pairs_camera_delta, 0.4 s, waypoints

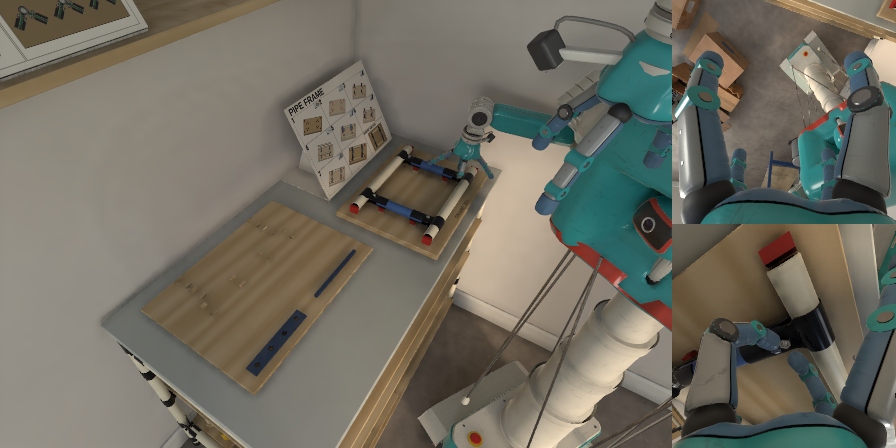R 389 -162 1260, -6 69 73, -28 69 -67, 15, tips 0 -14 111, 96 0 108, 0 14 111, -96 0 109. L 247 -41 366, 0 72 70, -45 -62 64, 126, tips 0 73 123, 73 0 123, 0 -73 123, -73 0 123. Base. Camera 1616, 0 -72 -70

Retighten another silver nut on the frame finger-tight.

R: position x=+1 y=+2 z=+2 rotation rx=+1.6 ry=-23.0 rz=-23.8 grip=+1 thumb thumb_x=+0 thumb_y=+0 thumb_z=+0 index index_x=-1 index_y=+0 index_z=+0 middle middle_x=+0 middle_y=+0 middle_z=+0 ring ring_x=-1 ring_y=+0 ring_z=+0 | L: position x=+0 y=+0 z=+0 | base forward=+0 left=+0 turn_left=+0.0
